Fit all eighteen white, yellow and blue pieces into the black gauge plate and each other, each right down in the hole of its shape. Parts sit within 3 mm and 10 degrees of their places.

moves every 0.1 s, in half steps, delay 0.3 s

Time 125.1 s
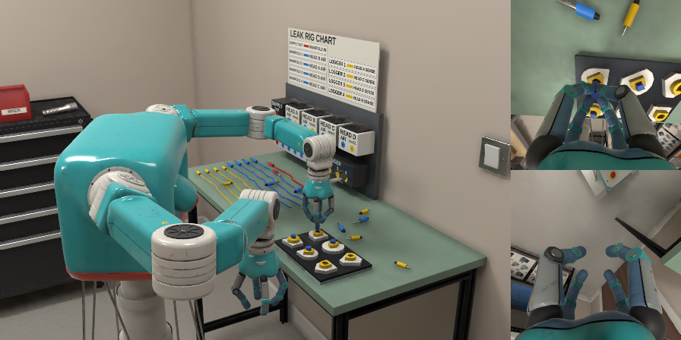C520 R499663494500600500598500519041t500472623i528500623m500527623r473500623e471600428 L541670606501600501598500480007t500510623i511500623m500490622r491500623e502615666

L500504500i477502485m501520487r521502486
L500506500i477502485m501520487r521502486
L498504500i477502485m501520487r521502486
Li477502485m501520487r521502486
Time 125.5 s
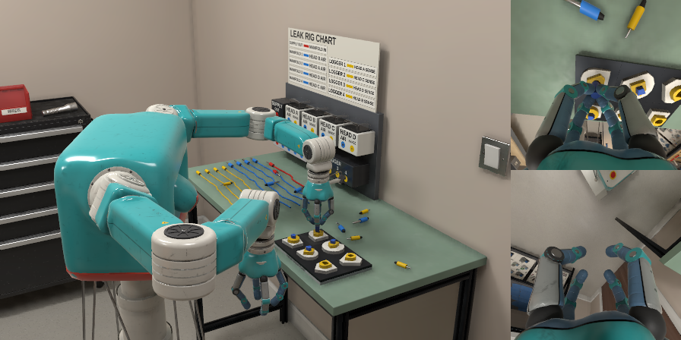C520 R499663494500600500598500519041t500472623i528500623m500527623r473500623e471600428 L541672606501600502598500481007t500510623i511500623m500490622r491500623e502615666

Li477502485m501520487r521502486
Li477502485m501520487r521502486
Lt500487492i482502489m501515490r516502490
L498506500t500496498i494501497m500505497r506501497
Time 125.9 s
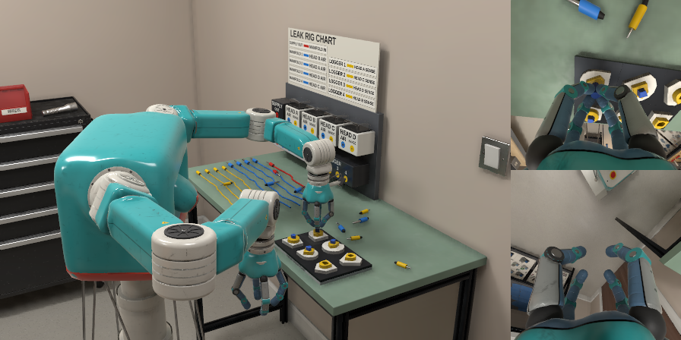C520 R499663494500600500598500519041t500472623i528500623m500527623r473500623e471600428 L541673606501600502598500481007t500510623i511500623m500490622r491500623e502616666

L498514500t500501500i501500500m500499500r499500500
L498514500t500502500i502500500m500498500r498500500
L498510500t500503500i503500500m500497500r497500500
Lt500504500i504500500m500496500r496500500
L498496501t500508499i507500499m500492500r491500499
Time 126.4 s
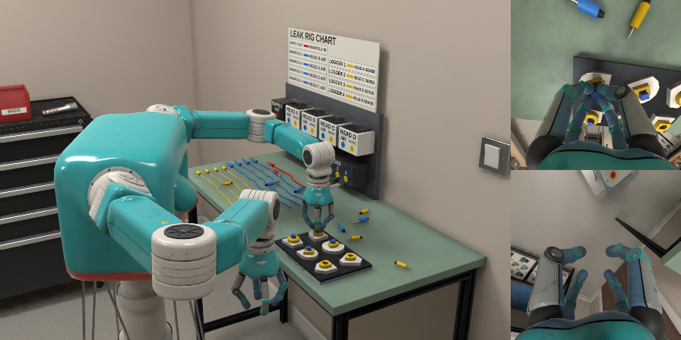C520 R499663494500600500598500519041t500472623i528500623m500527623r473500623e471600428 L541676605501600502598499481011t500512624i513500624m500488623r489500624e502617665

L498486501t500508500i505500500m500494501r492500500
L497478503500498500500t500505500
L487478511500494500500t500501500
L473484524500490500500r499500500
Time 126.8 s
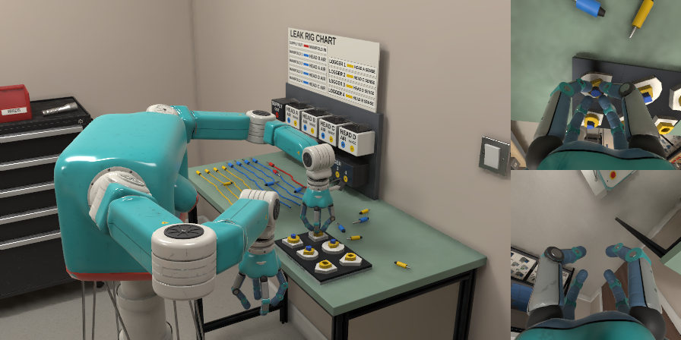C520 R499663494500600500598500519041t500472623i528500623m500527623r473500623e471600428 L541676606501600502598500481023t500519623i518500623m500482623r483500623e501617665

L452492544498484500500
L436496560498478500500
L425498570500476500500
L421498571500476502500
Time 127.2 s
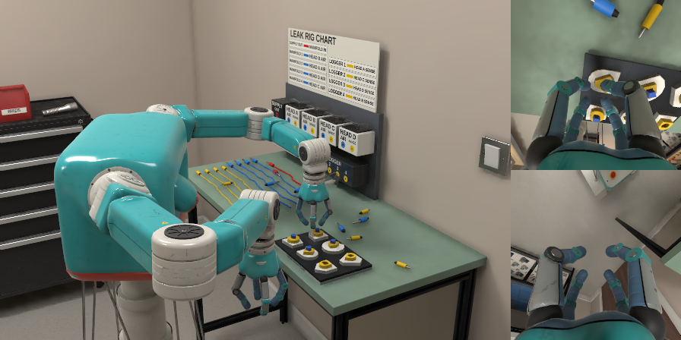C520 R499663494500600500598500519041t500472623i528500623m500527623r473500623e471600428 L536673611501600501599499489026t500520623i519500623m500481623r480500623e498616673

L420496573500476502500
L420496573500474502500e426474574
L422496574500474500500
L427496573500476500500
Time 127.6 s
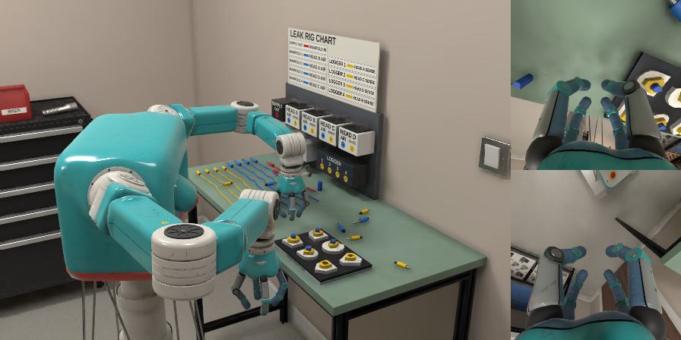C520 R499663494500600500598500519041t500472623i528500623m500527623r473500623e471600428 L519673627501600501600499507026t500520623i519500623m500481623r480500623e485614690

L437498563500478502500
L454498546498482501500
L473504526500490502500
L489508510500496502500
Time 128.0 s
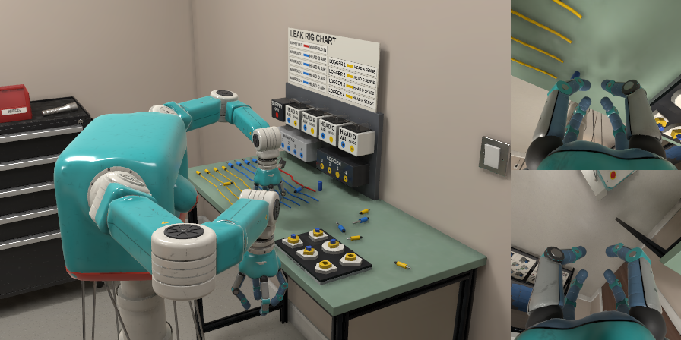C520 R499663494500600500598500519041t500472623i528500623m500527623r473500623e471600428 L504673642501600501597499526026t500520623i519500623m500481623r480500623e468608704

L498506501500498500500
L500504502
hold
hold
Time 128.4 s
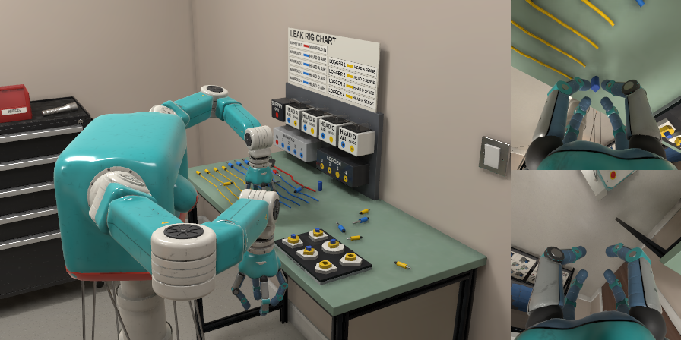C520 R499663494500600500598500519041t500472623i528500623m500527623r473500623e471600428 L501675646500600500595500531026t500520623i519500623m500481623r480500623e463606706

hold
L500508500500492500500t500495500i495500500m500505500r505500500
L498516500500484500500
L498516500500488500500t500495500i494500500m500506500
L500510500t500495500i494500500m500506500r505500500
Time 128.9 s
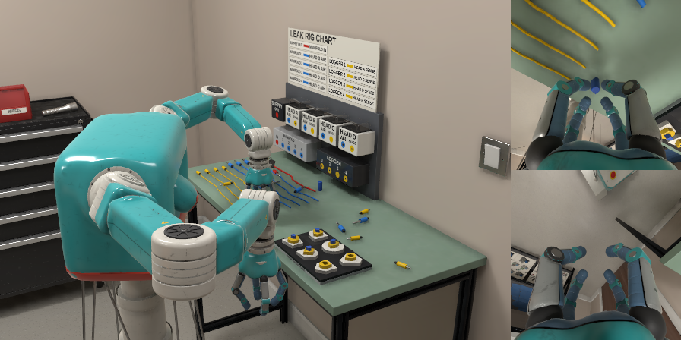C520 R499663494500600500598500519041t500472623i528500623m500527623r473500623e471600428 L501675646500600500595500531026t500520623i519500623m500481623r480500623e463607706

Lt500495500i494500500m500506500r505500500
Lt500495500i494500500m500506500r505500500
Lt500498500i494500500m500502500r505500500
Lt500498499i497500499m500504498r502500499
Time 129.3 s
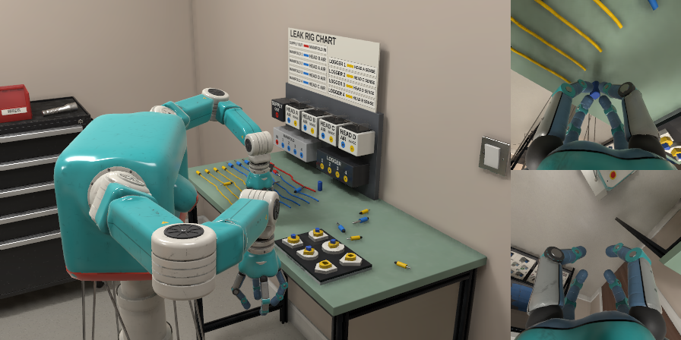C520 R499663494500600500598500519041t500472623i528500623m500527623r473500623e471600428 L501679646500600500593500538013t500513623i513500624m500487624r486500623e464609706

L498488500t500492495i489500493m500512493r510500494
L498476500t500486492i481500487m500521487r518500488
L499458498t500483490i477500484m500525484r523500485
L503444495r522500486
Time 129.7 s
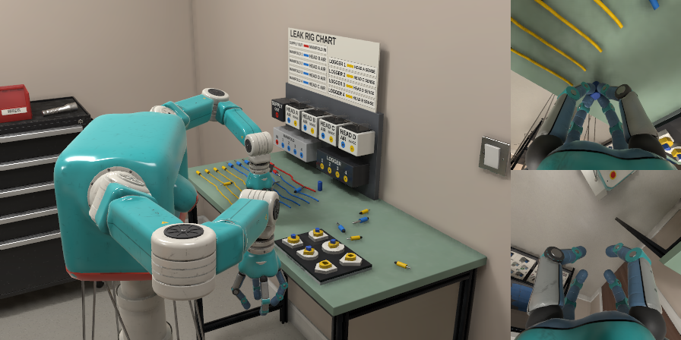C520 R499663494500600500598500519041t500472623i528500623m500527623r473500623e471600428 L501679646500600500593500538011t500512624i510500625m500488624r488500624e463609706

L516446483
L534458469500498500500
L559474451
L578488433500496500500e590520442
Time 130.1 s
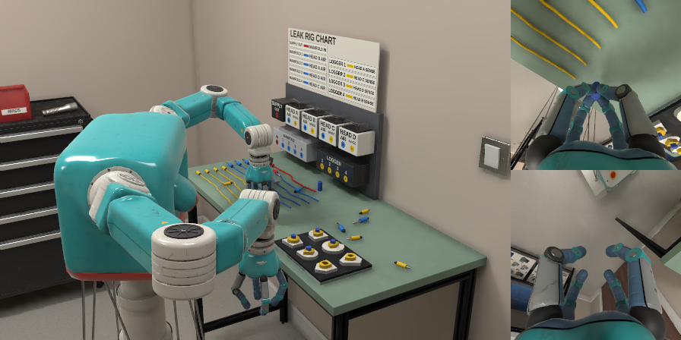C520 R499663494500600500598500519041t500472623i528500623m500527623r473500623e471600428 L502670645500600500593500538008t500510623i509500623m500490623r489500622e465605705

L584496420e596522427
L581498413500496500500
L577498412
L577496414500498500500
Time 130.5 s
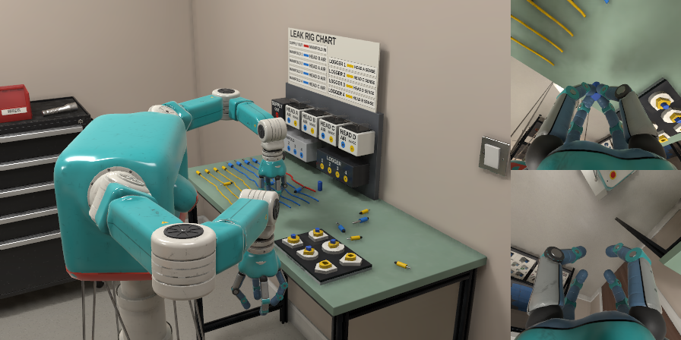C520 R499663494500600500598500519041t500472623i528500623m500527623r473500623e471600428 L515666633500600500592500540007t500510623i509500623m500490623r489500622e482609693

L576496409500496498500
L573498405
L570496400500496498500
L567494397
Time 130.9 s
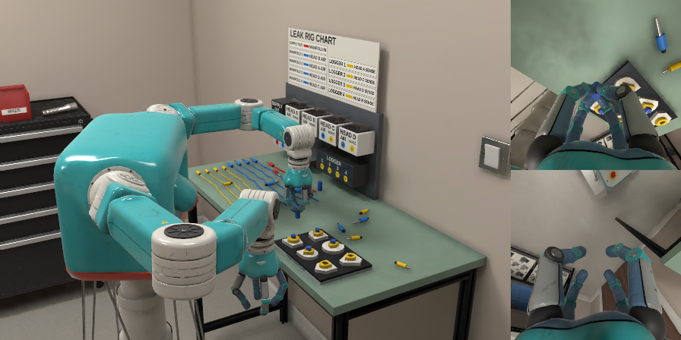C520 R499663494500600500598500519041t500472623i528500623m500527623r473500623e471600428 L533666613499600500591501542007t500510623i509500623m500490623r489500622e498613673

L565494396499496498500
L562494400
L552496406499498498500
L543500418500498498500
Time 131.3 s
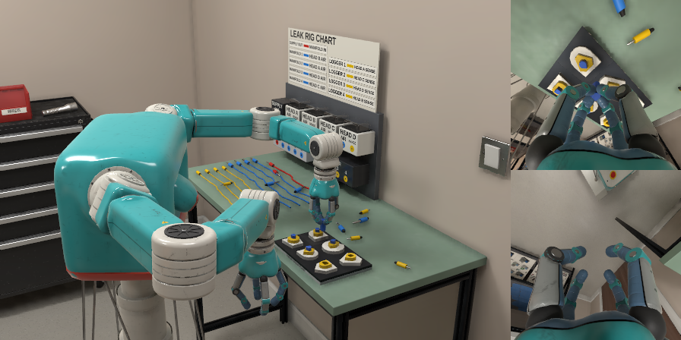C520 R499663494500600500598500519041t500472623i528500623m500527623r473500623e471600428 L548666591499600501590501544007t500510623i509500623m500490623r489500622e507612647

L528502445500498498500
L513504474
L504508493499498498500
L500510498
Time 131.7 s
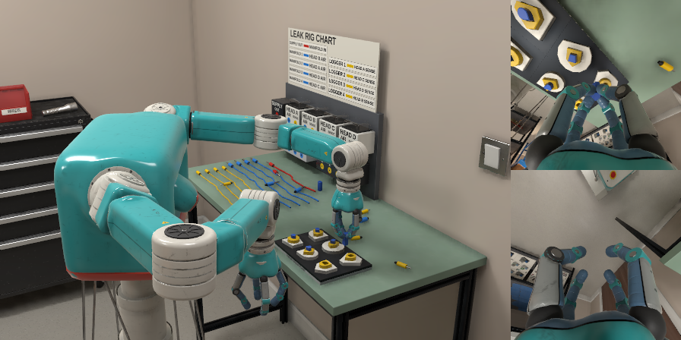C520 R499663494500600500598500519041t500472623i528500623m500527623r473500623e471600428 L558666572499600501589500546007t500511623i509500623m500490623r489500622e508611622

L500506500
hold
L498498501
hold
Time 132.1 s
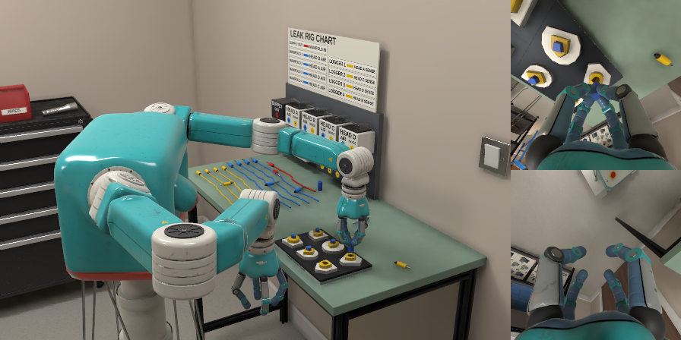C520 R499663494500600500598500519041t500472623i528500623m500527623r473500623e471600428 L559669570500600500588500547007t500511623i509500623m500490623r489500622e507612620

hold
hold
L498500501
L498506501502500500500
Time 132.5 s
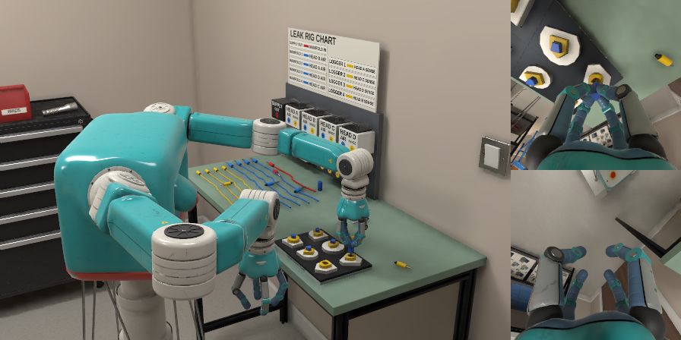C520 R499663494500600500598500519041t500472623i528500623m500527623r473500623e471600428 L559669570500600500588500547007t500511623i509500623m500490623r489500622e507612621

L498508501
L498508501
L498508501
L498506501
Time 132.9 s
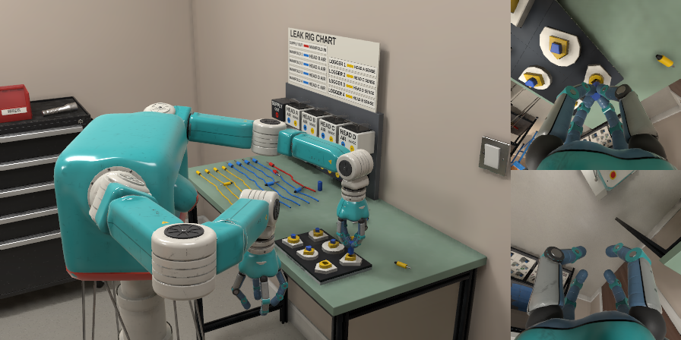C520 R499663494500600500598500519041t500472623i528500623m500527623r473500623e471600428 L559671570500600501588500547007t500511623i509500623m500490623r489500622e507613620

L498502500
hold
hold
hold
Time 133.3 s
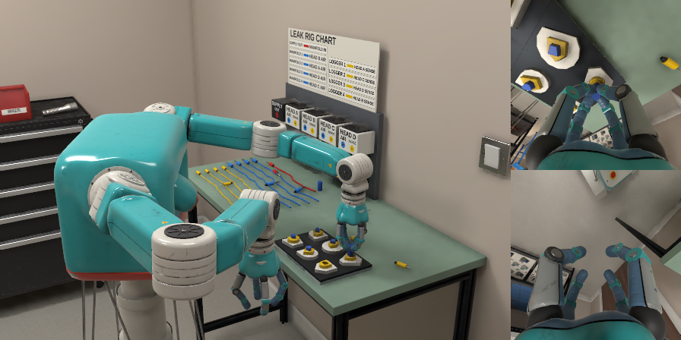C520 R499663494500600500598500519041t500472623i528500623m500527623r473500623e471600428 L559673570500600501588500547007t500511623i509500623m500490623r489500622e507614620

L498506500t500492495i488500493m500512493r511500494
L498514500t500499500i499500500m500501500r501500500
L498512500t500502500i501500500m500499500r499500500
L498506500t500503500i503500500m500497500r498500500
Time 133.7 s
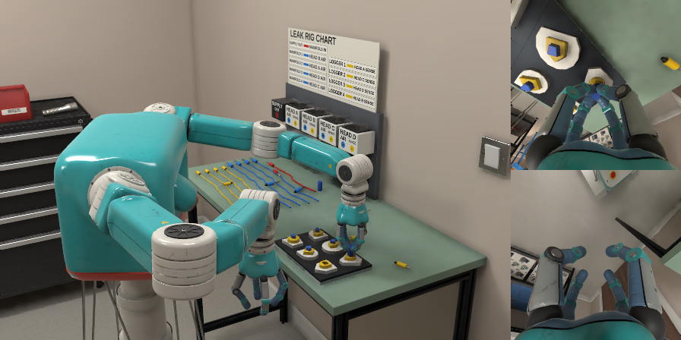C520 R499663494500600500598500519041t500472623i528500623m500527623r473500623e471600428 L559673570500600501588500547007t500511623i509500623m500490623r489500622e507615620

Lt500503499i503500499m500497499r497500499
L498494500t500508499i510500499m500491499r492500499
L500480502t500507500r491500500
L499468504r494500501
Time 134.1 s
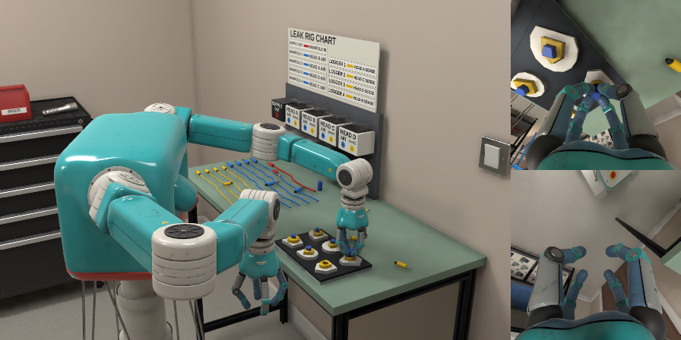C520 R499663494500600500598500519041t500472623i528500623m500527623r473500623e471600428 L559676570500600501588500547013t500514623i511500624m500487624r487500623e507616620

L499466514500496498500r497500501
L496472532500492498500
L494484566501486496500
L493492597504482493500
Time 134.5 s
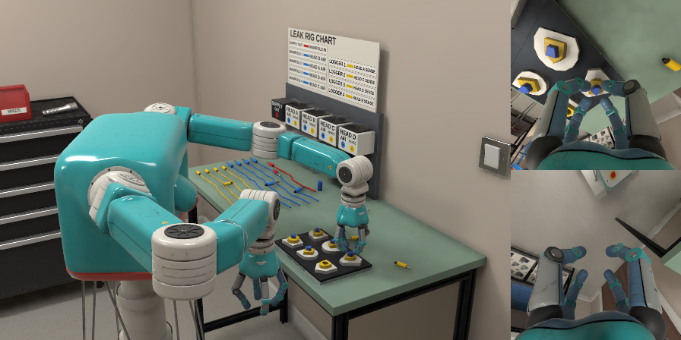C520 R499663494500600500598500519041t500472623i528500623m500527623r473500623e471600428 L559672571500600501588499547027t500520623i520500623m500480623r480500623e507613622

L492496617504480493500
L491494621502480492500
L488498623502478492500
L488500623502478492500
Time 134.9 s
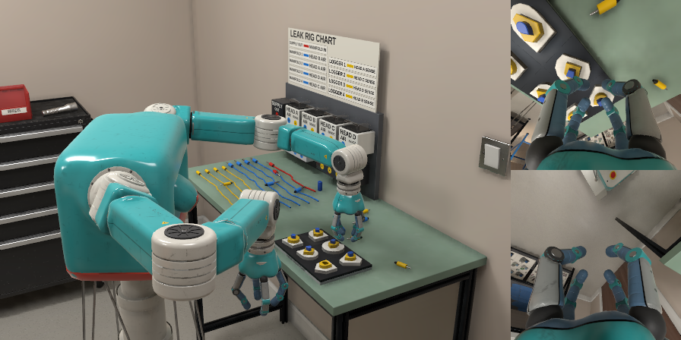C520 R499663494500600500598500519041t500472623i528500623m500527623r473500623e471600428 L559670587504600503582495556029t500521623i521500623m500479623r479500623e508613643

L491498621502480492500
L493496620502480492500
L493496622502480492500
L492496624500478490500
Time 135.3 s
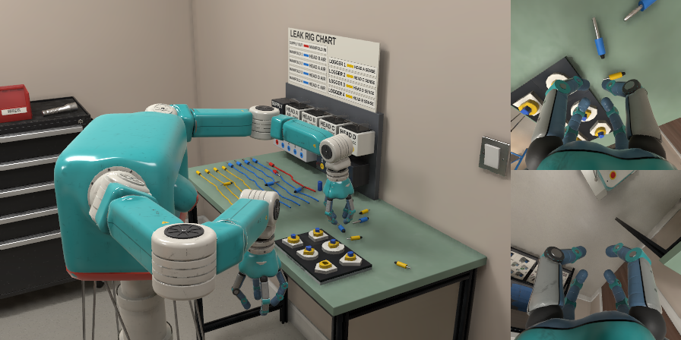C520 R499663494500600500598500519041t500472623i528500623m500527623r473500623e471600428 L557670614510599505572489569029t500521623i521500623m500479623r479500623e501612667

L493494622500478490500
L493494620500480492500
L495494620500480492500
L493496622500480490500
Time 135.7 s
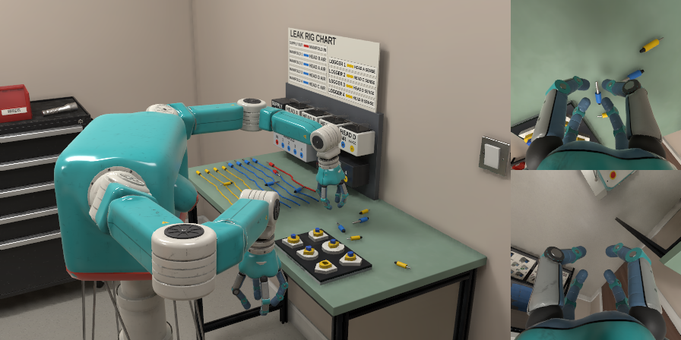C520 R499663494500600500598500519041t500472623i528500623m500527623r473500623e471600428 L556670641516598508559484579029t500521623i521500623m500479623r479500623e491611685

L492496624500480490500
L494496624500480490500
L495496622499478489500
L494498618499480489500
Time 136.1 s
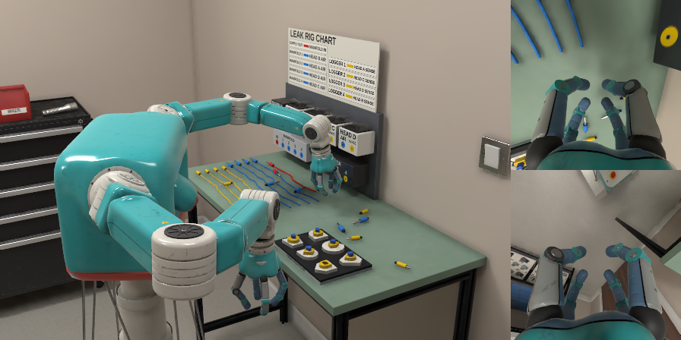C520 R499663494500600500598500519041t500472623i528500623m500527623r473500623e471600428 L556670667521597510545481587029t500521623i521500623m500479623r479500623e479609696

L492500599499482489500
L493504572500486492500
L496510542499490496500
L498518518
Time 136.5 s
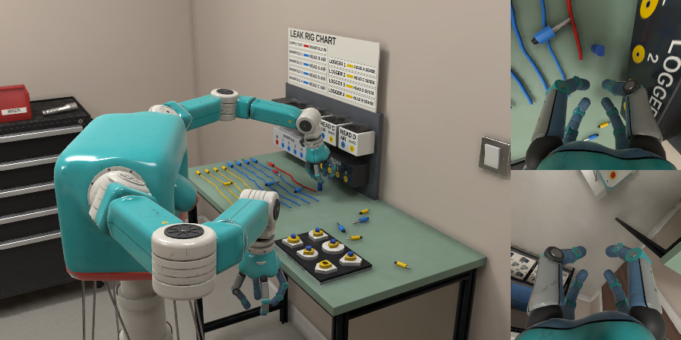C520 R499663494500600500598500519041t500472623i528500623m500527623r473500623e471600428 L555670694527595513530479593029t500521623i521500623m500479623r479500623e470608702

L499516504
L498510500
L498502500
hold
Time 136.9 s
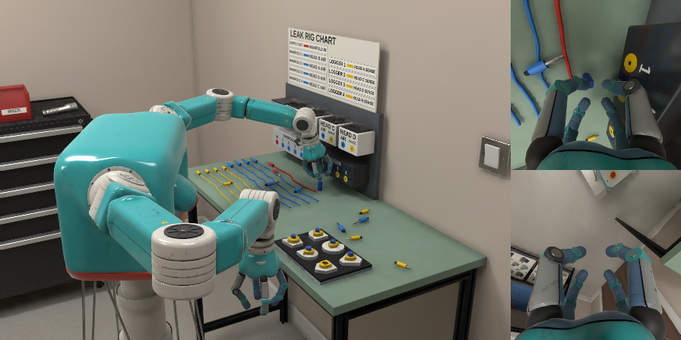C520 R499663494500600500598500519041t500472623i528500623m500527623r473500623e471600428 L554673702529595514523479595029t500521623i521500623m500479623r479500623e468609703

hold
L498496500499502504500
L498496500498502508500
L498504500496502509500
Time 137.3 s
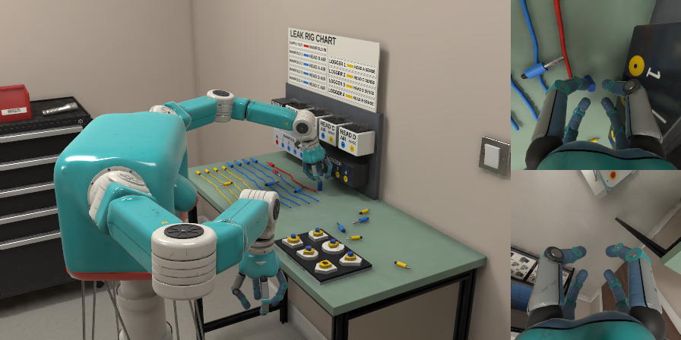C520 R499663494500600500598500519041t500472623i528500623m500527623r473500623e471600428 L554674702529595514523479595029t500521623i521500623m500479623r479500623e468610703

L496514499496502509500
L498518501
L500516502
L500512500
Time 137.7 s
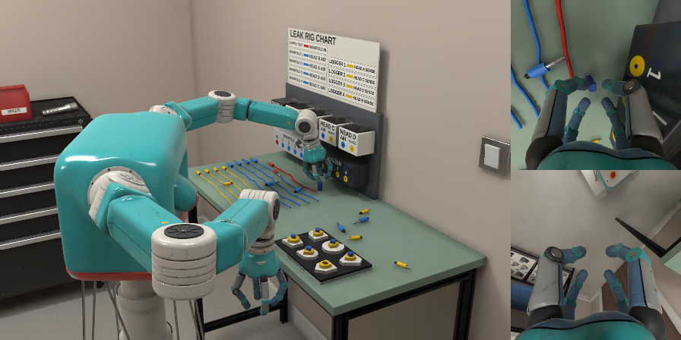C520 R499663494500600500598500519041t500472623i528500623m500527623r473500623e471600428 L554676701523597512526482595029t500521623i521500623m500479623r479500623e471611702

L498506500
hold
hold
hold
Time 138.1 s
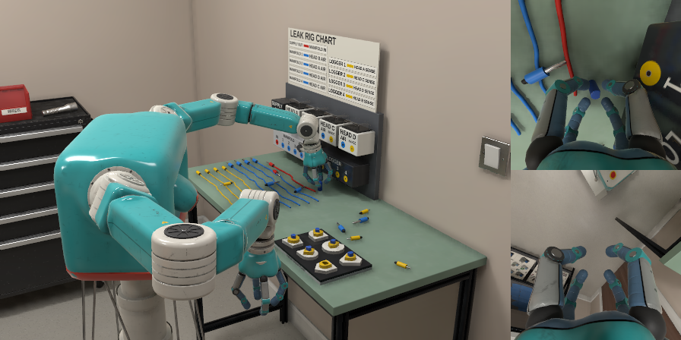C520 R499663494500600500598500519041t500472623i528500623m500527623r473500623e471600428 L554680702522597511526483595029t500521623i521500623m500479623r479500623e471613701

Lt500495500i496500500m500505500r505500500
L500498500
Lt500495500r505500500
Lt500495500i496500500m500505500r506500500
Lt500495500i496500500m500505500r505500500
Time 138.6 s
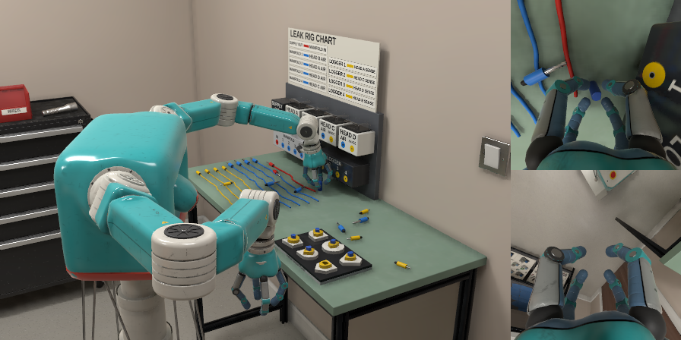C520 R499663494500600500598500519041t500472623i528500623m500527623r473500623e471600428 L554680702522597511526483595025t500519623i520500623m500480623r481500623e471613701

Lt500495500i496500500m500505500r506500500
Lt500498500i495500501m500503500r506500500
L498494500t500500499i495500500m500500499r501500499
L498482500t500495498i496500498m500507497r507500497
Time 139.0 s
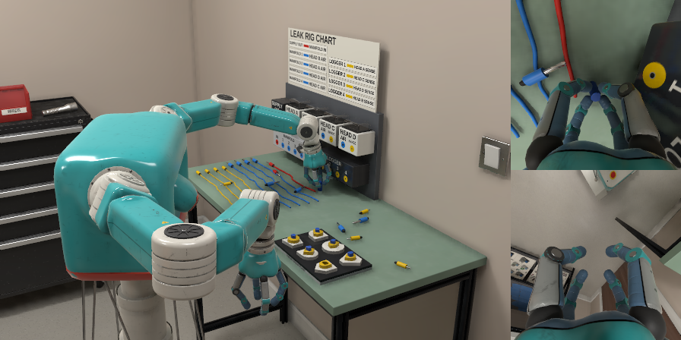C520 R499663494500600500598500519041t500472623i528500623m500527623r473500623e471600428 L554680702522597511526483595015t500513624i515500623m500485624r486500624e472613701

L498466500t500489494i487500492m500515492r515500491
L497450497500502500500t500484492i481500488m500522488r522500487
L497444489501508502500t500488494i485500491m500518491r518500490
L498450467504526507500m500518490r516500491
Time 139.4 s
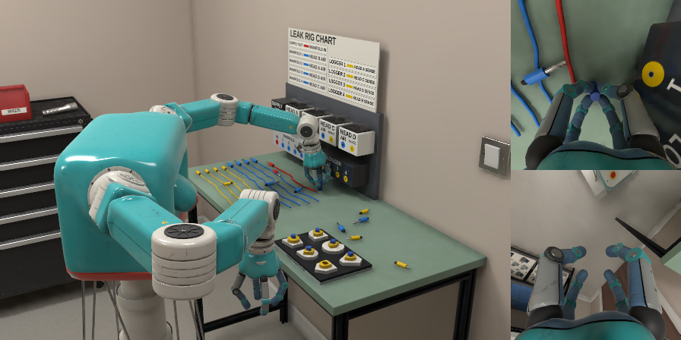C520 R499663494500600500598500519041t500472623i528500623m500527623r473500623e471600428 L554678702522597511526483595013t500512623i513500624m500486623r487500624e471611701

L496466439505546512500i485500491
L493480410507562514500
L490490390506572516500
L488494382506576518500
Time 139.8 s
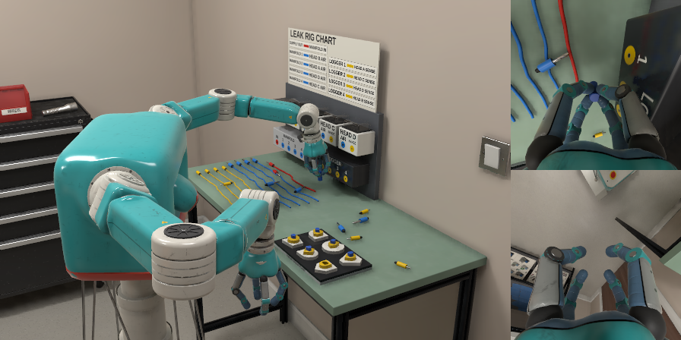C520 R499663494500600500598500519041t500472623i528500623m500527623r473500623e471600428 L554668696520597510540482590011t500510623i513500623m500486623r490500623e472607701

L491496378504576517500e545498468
L493496377502576515500
L491494376502576515500
L489496378501576515500
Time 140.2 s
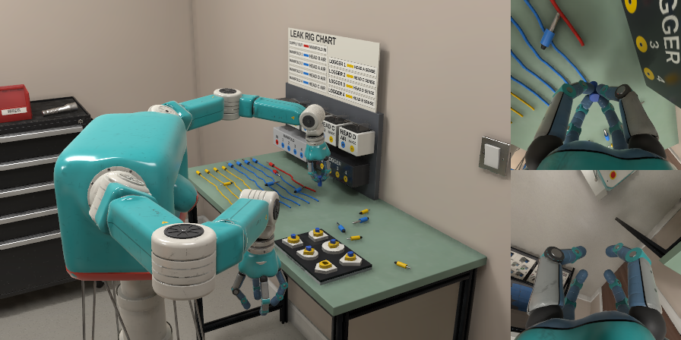C520 R499663494500600500598500519041t500472623i528500623m500527623r473500623e471600428 L551666673513599506582486555011t500510623i512500623m500486623r490500623e479607696

L490498380497576512500
L490498380495576511500i485499491m500519489r515499491
L490498380495576511500i485499491r514499491
L493496379493576511500i485499491r514499491
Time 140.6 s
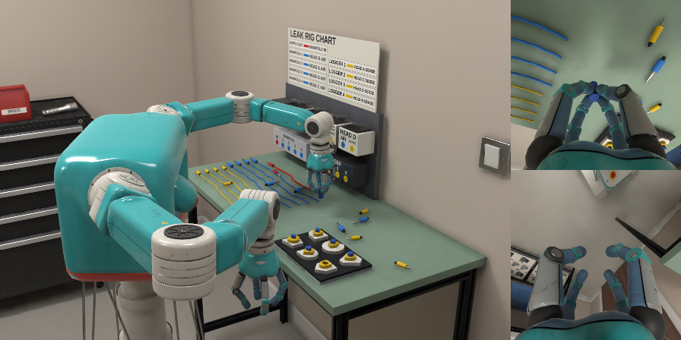C520 R499663494500600500598500519041t500472623i528500623m500527623r473500623e471600428 L549666646504600503600496501011t500510623i512500623m500486623r490500623e490609686

L493494379491576510500t500490495i485499491r514499492
L493494377490576508500i485499491r514499492
L493496377488576507500i485498491r514498492
L491496378488576507500i485498491m501519489r514498492
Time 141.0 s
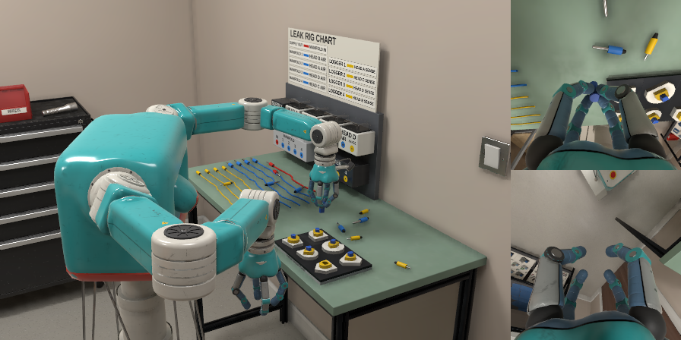C520 R499663494500600500598500519041t500472623i528500623m500527623r473500623e471600428 L547667619496600498584503446011t500510623i512500622m500486623r490500623e500611670

L490494380486576505500i485498491m501519489r514498492
L490496380483576504500i485498491m501519489r514498492
L492498381483576504500i485498491m501519489r514498492
L492498391483572504500i485498491m501519489r514498492
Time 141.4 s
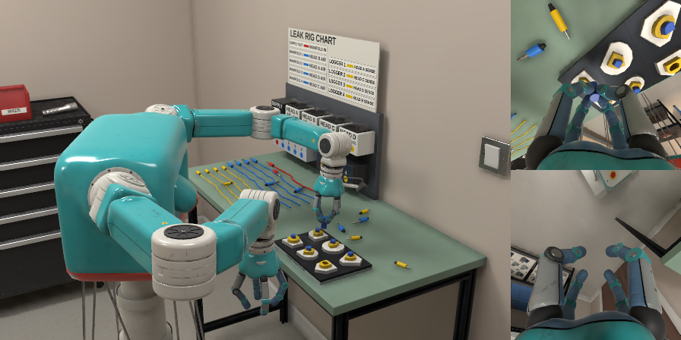C520 R499663494500600500598500519041t500472623i528500623m500527623r473500623e471600428 L545666593487599495541500409011t500510623i512500622m500486623r490500623e507613650

L491498409483564502500i485498491m501519489r514498492
L494502441485546501500i485498491m501519489r514498492
L495506470492526500500i485498491m501519489r514498492
L497510489496510499500i485498491m501519489r514498493
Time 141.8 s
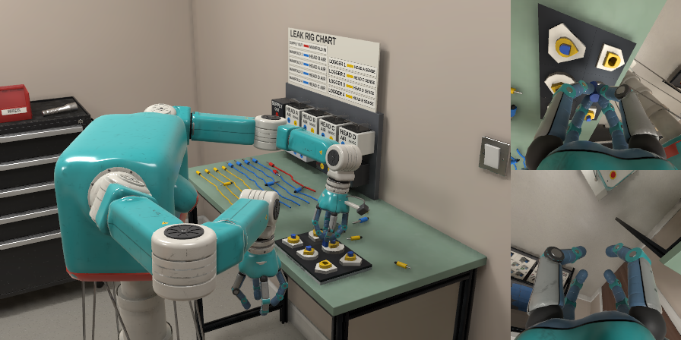C520 R499663494500600500598500519041t500472623i528500623m500527623r473500623e471600428 L543667568480597491488489401011t500510623i512500622m500486623r490500623e508614627

L497510497i485497491m501519489r514497493
L498508500i485497491m501520489r514497493
L498502501500500500500i485497491m501520489r514497492
Li485497491m501520489r514497492
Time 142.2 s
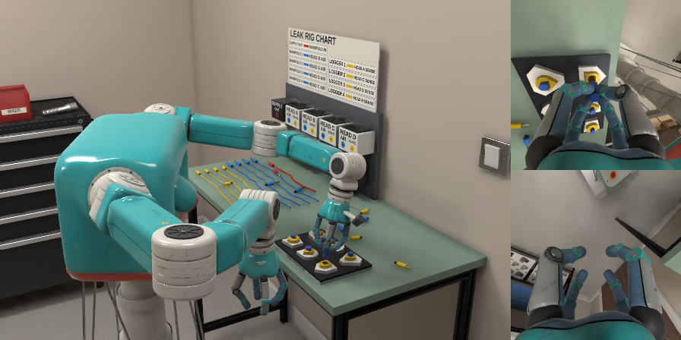C520 R499663494500600500598500519041t500472623i528500623m500527623r473500623e471600428 L542669562478597490471483406011t500510623i512500622m500486623r490500623e507615623

Li485497491m501520489r514497492
Li485497491m501520489r514497493
Li485497491m501520489r514497493
Li485497490m501520488r514497492
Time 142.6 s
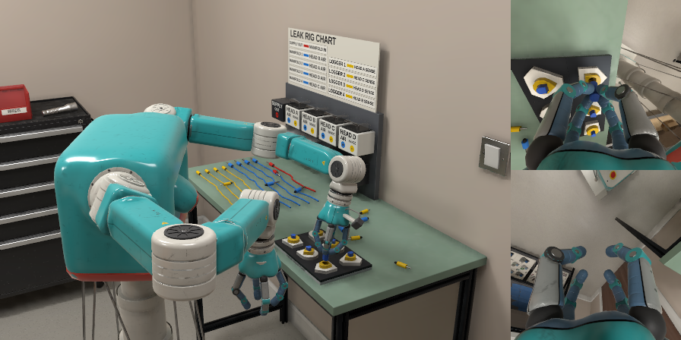C520 R499663494500600500598500519041t500472623i528500623m500527623r473500623e471600428 L542670562478597490471483406011t500510623i512500622m500486623r490500623e507615623

L498494500502494499500t500491495i485497491m501520489r514497492
L496490499503488497500i485497491m501520488r514497492
L495490497505480495500i485497491m501520488r513497492
L495494497506474493500i485497491m501520488r513497492
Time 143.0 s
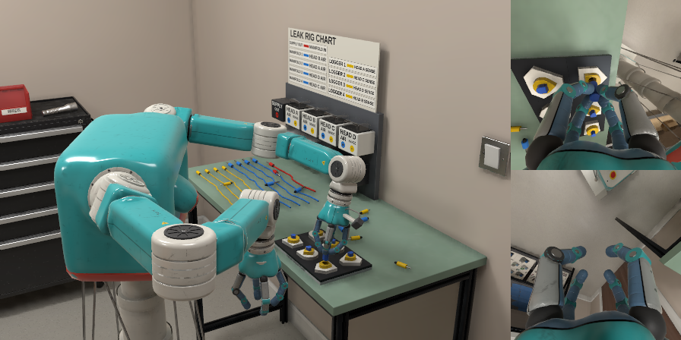C520 R499663494500600500598500519041t500472623i528500623m500527623r473500623e471600428 L542670562478597490472483406011t500510623i512500622m500486623r490500623e507615623

L497498497506478493500i485497491m501520488r513497492
L497500497503484495500i485497491m501520488r513497492
L497500497i485497491m501520488r513497493
L498502500500496500500i485497491m501520488r513497493
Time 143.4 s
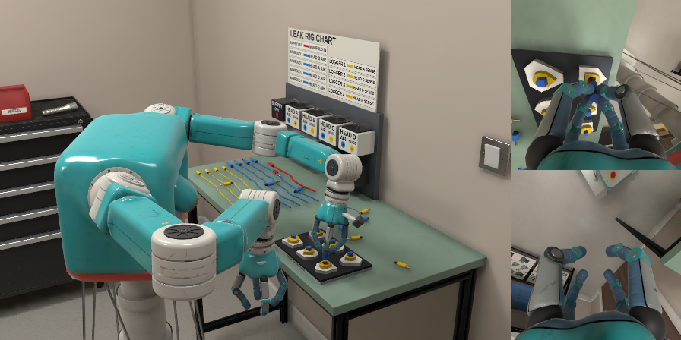C520 R499663494500600500598500519041t500472623i528500623m500527623r473500623e471600428 L541669561483598490486488402011t500510623i512500622m500486623r490500623e508615625

Li485497491m501520488r513497493
Li485497491m501521488r513497493
Li485497491m501521488r513497493
Li485497491m501521488r513496493
